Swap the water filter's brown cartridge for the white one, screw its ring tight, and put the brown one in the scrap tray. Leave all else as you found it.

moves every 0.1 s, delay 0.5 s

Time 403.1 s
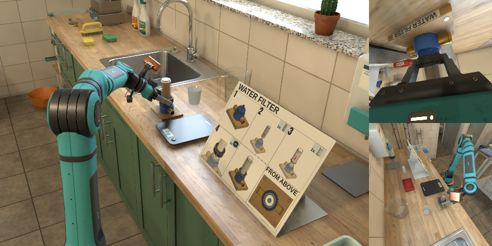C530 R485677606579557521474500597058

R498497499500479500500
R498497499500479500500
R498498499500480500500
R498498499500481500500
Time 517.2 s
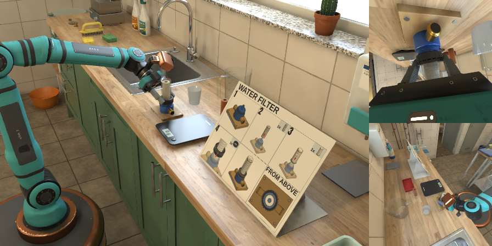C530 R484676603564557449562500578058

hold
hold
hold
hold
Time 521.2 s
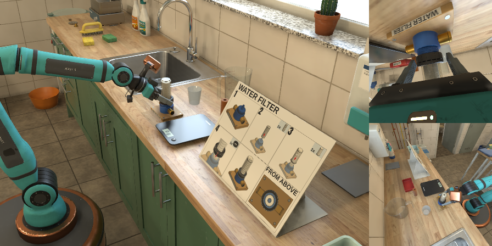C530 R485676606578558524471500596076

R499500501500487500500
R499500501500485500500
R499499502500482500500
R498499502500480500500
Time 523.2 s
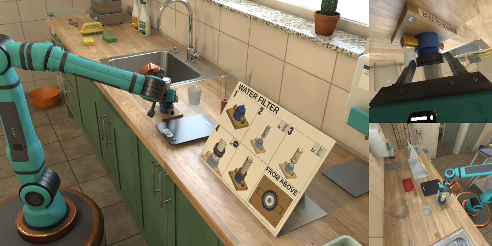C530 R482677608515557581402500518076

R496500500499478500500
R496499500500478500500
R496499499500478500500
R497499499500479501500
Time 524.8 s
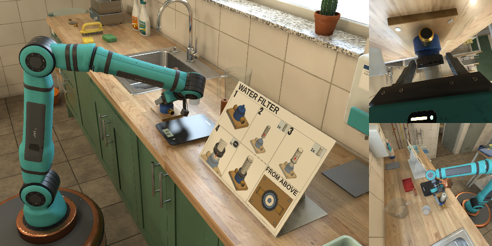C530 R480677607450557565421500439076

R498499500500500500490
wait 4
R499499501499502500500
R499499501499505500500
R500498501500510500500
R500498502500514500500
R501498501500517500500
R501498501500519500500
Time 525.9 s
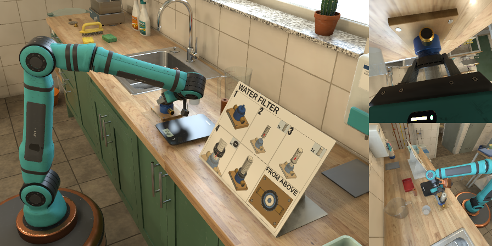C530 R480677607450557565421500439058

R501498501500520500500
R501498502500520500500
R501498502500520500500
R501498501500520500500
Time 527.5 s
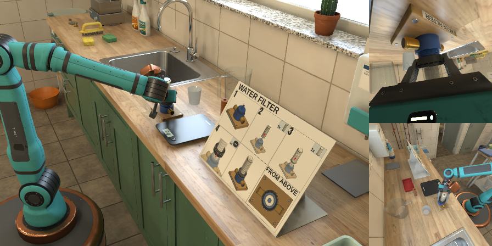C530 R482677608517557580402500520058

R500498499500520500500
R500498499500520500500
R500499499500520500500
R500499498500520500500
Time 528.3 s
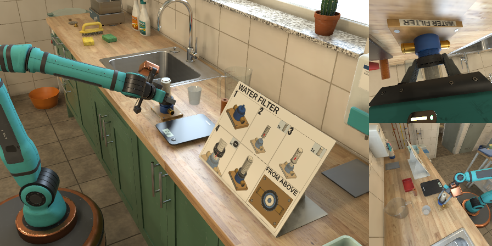C530 R484678608554557562424500565058

R499499498500511500500
R499499499500511500500
R499499498500509500500
R499499499500509500500
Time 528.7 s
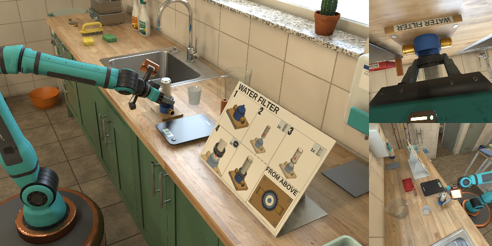C530 R485678607567557547443500582058

R499499499500508500500
R500499499500508500500
R500499499500507500500
R500499499500507500500
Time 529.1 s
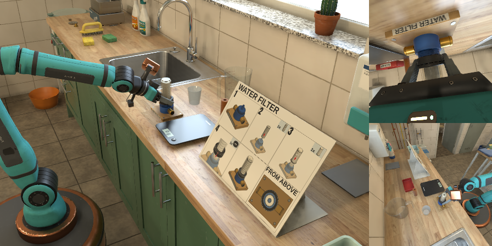C530 R485678606574557535457500590058

R499499500500508500500
R499499499500508500500
R499499499500509500500
R499499499500509500500
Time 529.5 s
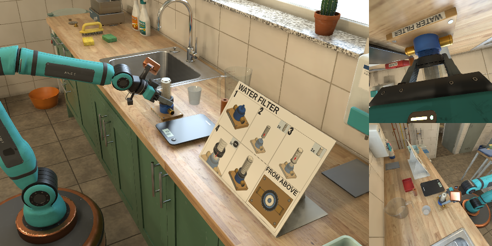C530 R485678606577557527467500594057

R499499499500510500500
R499499499500511500500
R499499499500513500500
R499499499500515500500
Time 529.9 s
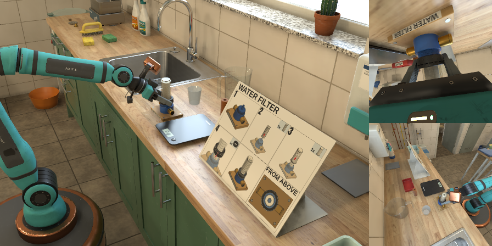C530 R485678606580557519476500597057

R499499498500517500500
R498499498500518500500
R498499498500519500500
R498499498501520500500
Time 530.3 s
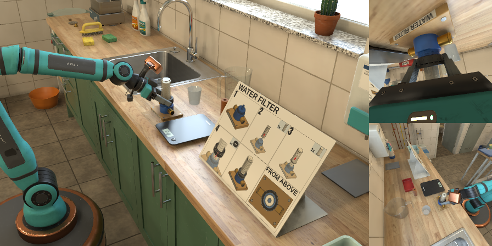C530 R485678605582557509489500599057

R498499498500520500500
R498499498500520500500
R498499498500520500500
R498499498500521500500
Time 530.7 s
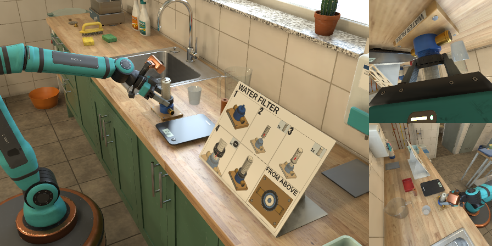C530 R485678605582557492509500600058

R498499498500521500500
R497499498501521500500
R497499498500520500500
R497499498500520500500
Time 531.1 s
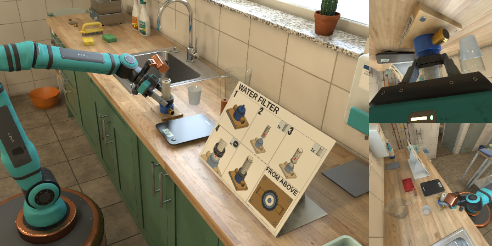C530 R485678604578557475531500595058

R497499498500520499500
R497499498500521499500
R497499498500521500500
R497499499500520499500
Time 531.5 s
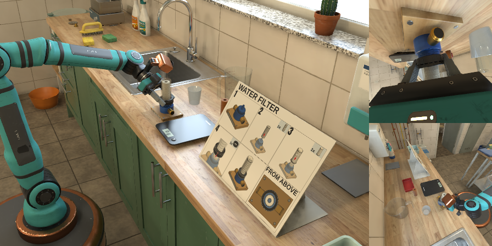C530 R485678603567557453557500582058

R497499499500518499500
R497499499500515499500
R498499499500512499500
R498499499500508499500
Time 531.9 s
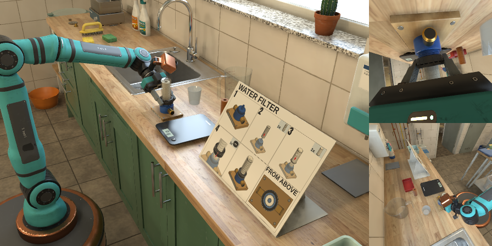C530 R484678602553557438576500565058

R499499500500505499500
R499499500
hold
hold
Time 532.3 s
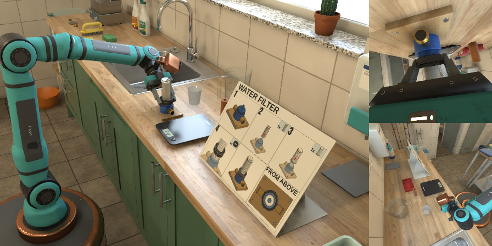C530 R483678602538557427589500546058

R499499500500500499519
R500499500
hold
hold
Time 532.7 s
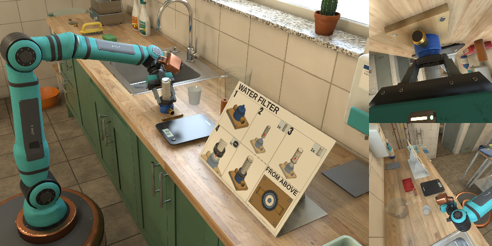C530 R483678602532557424592500539058

R499498499501498500500
R499498500500496500500
R499498500500492500500
R500500501500488500500
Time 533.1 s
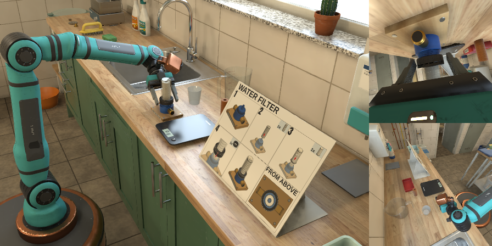C530 R483678602532557424592500539077

R500499500500484500500
R501499500500481500500
R501498501500479500500
R501499502501478500500
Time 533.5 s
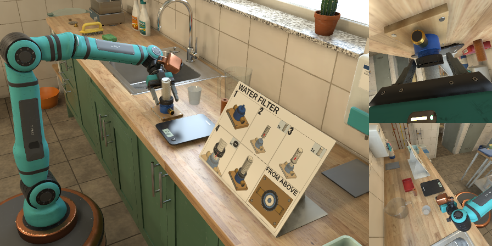C530 R483677602533557425591500541077

R500498502501477500500
R501498501501477500500
R501498501500478500500
R502499501501478499500
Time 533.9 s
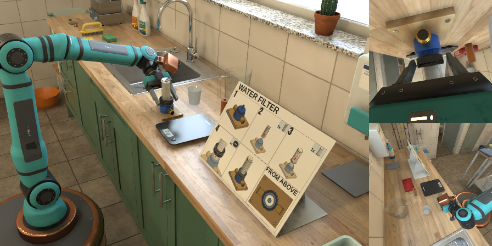C530 R484677602546557432583500556077

R501499502501478499500
R500499502501477500500
R500499502500478500500
R500500502500478500500
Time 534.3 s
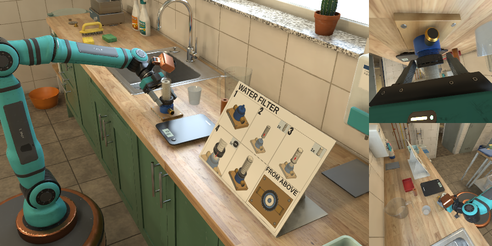C530 R484677603563557447564500577077

R500500502501478500500
R499499502501477500500
R499498501501478500500
R499498502500479500500
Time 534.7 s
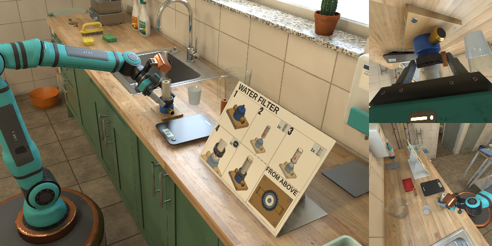C530 R485677604575557466541500591077

R499499502500481500500
R499499502501483500500
R499498501501485500500
R499498501501487500500
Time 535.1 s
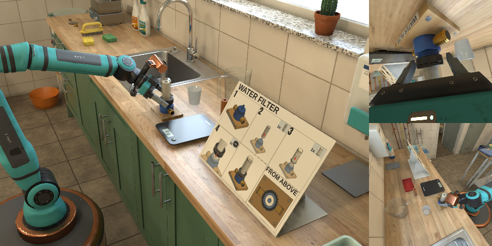C530 R485678605581557488515500599077

R500499501500488500500
R500500501500490500500
R499500501500490500500
R498500501500491500500
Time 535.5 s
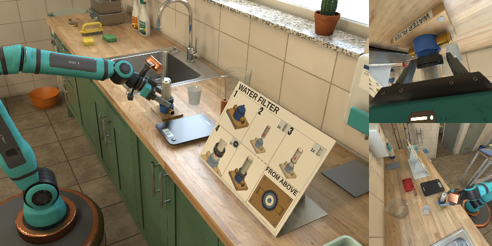C530 R485678606581558508490500599077

R498499500500490500500
R499499500500490500500
R499499501500490499500
R498499501500490499500
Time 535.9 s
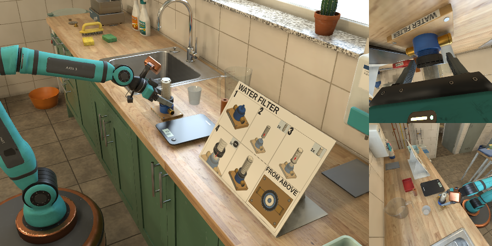C530 R485678606579558521475500597077

R498500501500488500500
R498499500500486500500
R499499501500484500500
R498498501500482500500
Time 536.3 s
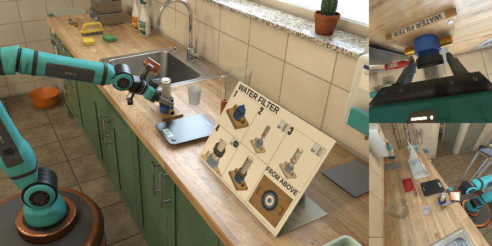C530 R485678606576558529465500594077

R498498502500480500500
R498498502500479500500
R498498502500478500500
R497499501500478500500
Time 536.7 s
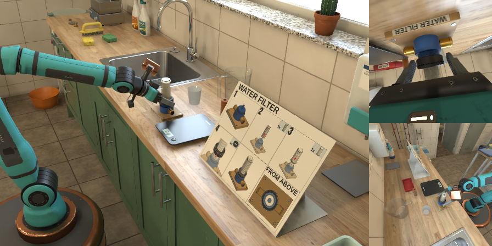C530 R485678607571557540451500587077

R497498501500478500500
R496499501500478500500
R497499501500478501500
R497500501500477501500
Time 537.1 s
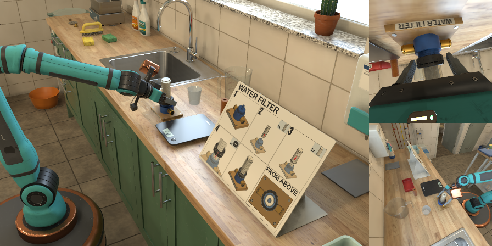C530 R484678607560557556432500573077

R497500500500477501500
R497500500500478500500
R497499500500478500500
R496499501500478501500
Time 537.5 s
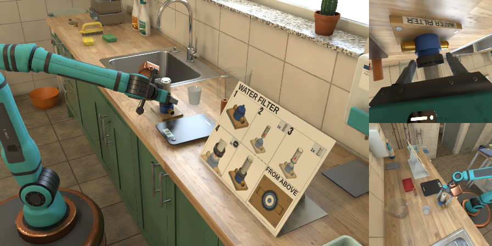C530 R484677608545557569416501555077

R496500501500477501500
R496500501500478501500
R497499500500478500500
R497500500499478500500
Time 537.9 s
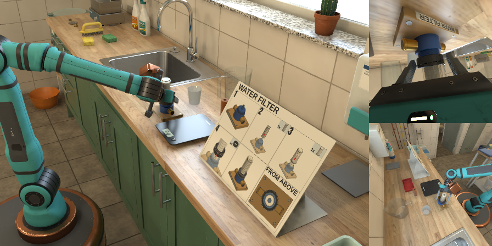C530 R483678608522557579403500526077

R496500500499477500500
R496500500499477501500
R496499500500478501500
R496499499500478501500
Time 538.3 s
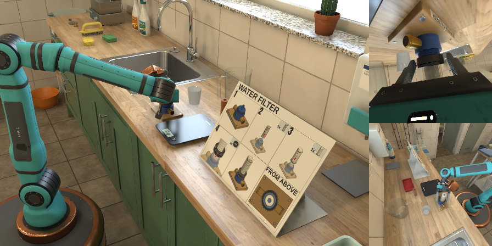C530 R482677608499557582400500499077

R497499499500479500500
R497499499500481500500
R497499499500485500500
R498499499500489500500
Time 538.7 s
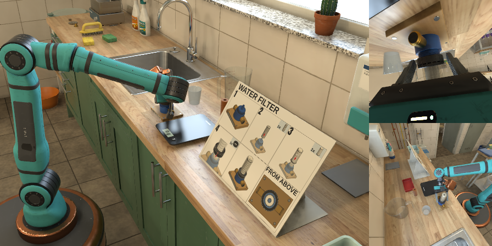C530 R481678608477558578404501471077

R498499499500493500500
hold
hold
hold
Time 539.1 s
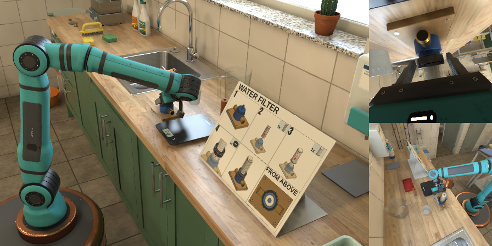C530 R480678608457557570415500447077

R499499501499500500460
R499499501499500500460
R499499500500500500460
R499499500500500500490
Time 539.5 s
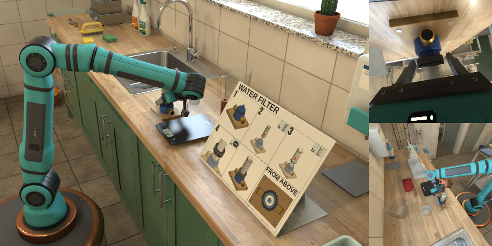C530 R480678607450557565421500439077

R499499500500500500490
R499499500500500500490
hold
hold
